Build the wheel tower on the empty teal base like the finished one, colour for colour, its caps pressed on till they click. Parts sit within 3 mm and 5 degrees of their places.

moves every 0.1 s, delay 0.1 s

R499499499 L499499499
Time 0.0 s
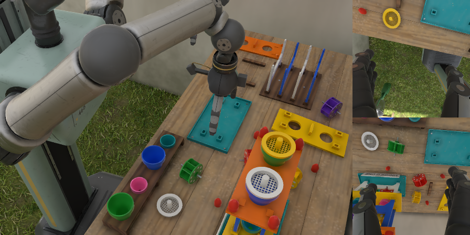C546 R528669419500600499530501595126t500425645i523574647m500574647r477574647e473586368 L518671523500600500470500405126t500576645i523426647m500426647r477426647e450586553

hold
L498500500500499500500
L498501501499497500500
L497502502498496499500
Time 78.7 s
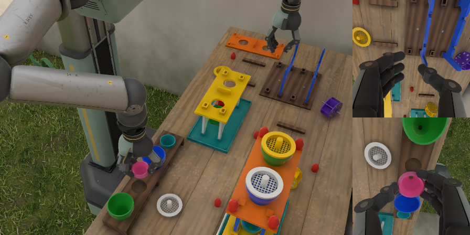C546 R473703399500600501402500518044t500469644i523518646m500530646r477522647e414598370 L592684515499600500591501459024t500522645i523480646m500480646r477480646e568578576

R531480537
R533484539
R532485538
R532485539e567487507
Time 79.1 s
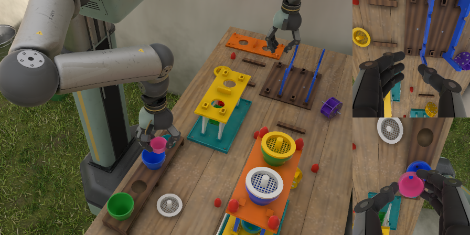C546 R487695415499600500402499518044t500469644i523518646m500530646r477522647e435596368 L592685515499600500591501459024t500522645i523480646m500480646r477480646e568579576

R532485539e566481513
R533484539e564482519
R531485538e557478522
R532485538e555479528
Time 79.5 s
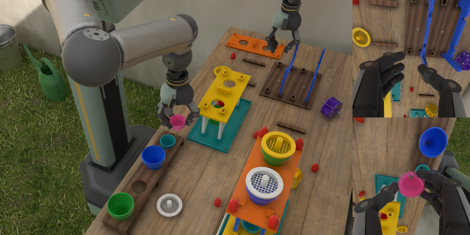C546 R501688432499600500402499518044t500469644i523518646m500530646r477522647e463590373 L592685515499600500591501459024t500522645i523480646m500480646r477480646e568579576

R531485537e548486529
R532485539e545483532
R532485537e541479536
R531485536e535484535
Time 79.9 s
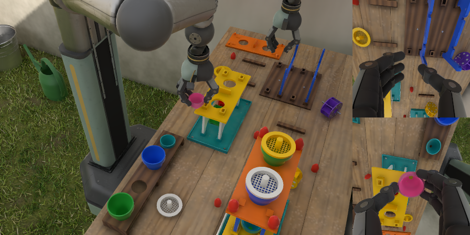C546 R513683446499600500402499518044t500469644i523518646m500530646r477522647e486581387 L592684515499600500591501459024t500522645i523480646m500480646r477480646e568578576

R532484538
R531485538
R531485537e526486538
R531486537e524480543
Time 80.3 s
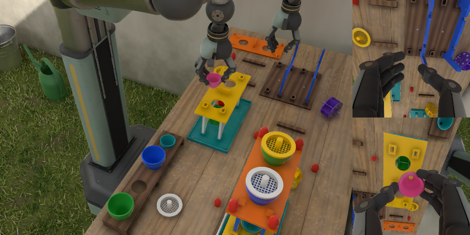C546 R529676465499600500402499518044t500469644i523518646m500530646r477522647e500575403 L592684515499600500591501459024t500522645i523480646m500480646r477480646e568578576

R530489536e522489543
R526504532e520504536
R522520526e519517531
R512531513500500499500
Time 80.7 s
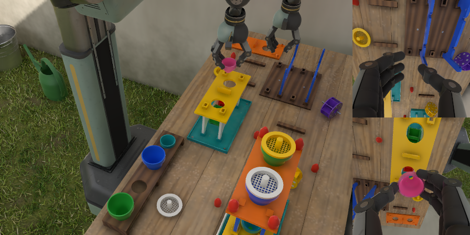C546 R542675480499600499402499518044t500469644i523518646m500530646r477522647e510571421 L592684515499600500591501459024t500522645i523480646m500480646r477480646e568578576

R504534503
R499530499
R498522499
R498513500
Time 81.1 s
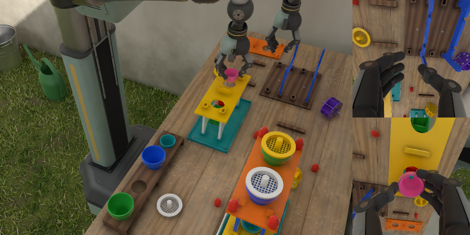C546 R545689482499600499402499518044t500469644i523518646m500530646r477522647e514580426 L592684515499600500591501459024t500522645i523480646m500480646r477480646e568578576

hold
hold
hold
hold
hold
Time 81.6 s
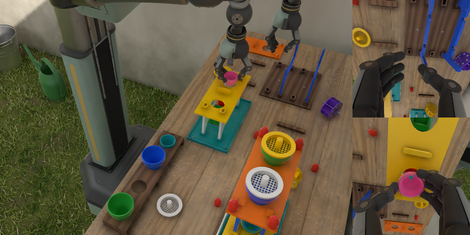C546 R545691482499600499402500518044t500469644i523518646m500530646r477522647e514583427 L592684515499600500591501459024t500522645i523480646m500480646r477480646e568578576

R498499499
hold
R498499499
Ri500486495r500478492
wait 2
R498500499
R499502498501500501500
R499504498502500502500
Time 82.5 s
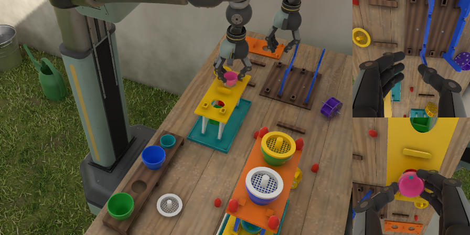C546 R544691482500600499402500518044t500469644i523518646m500530646r477522647e514583426 L592684515499600500591501459024t500522645i523480646m500480646r477480646e568578576

R499504499
R499504499
R498504500
R498504500
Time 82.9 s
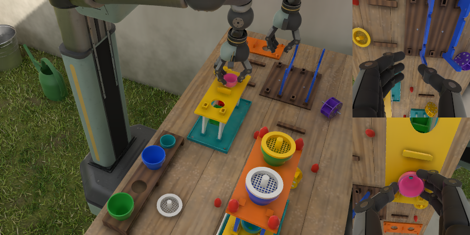C546 R544693482497600501402497518044t500469644i523518646m500530646r477522647e514584426 L592685515499600500591501459024t500522645i523480646m500480646r477480646e568578576

R499503500
R499503499
R499504499
R499503500
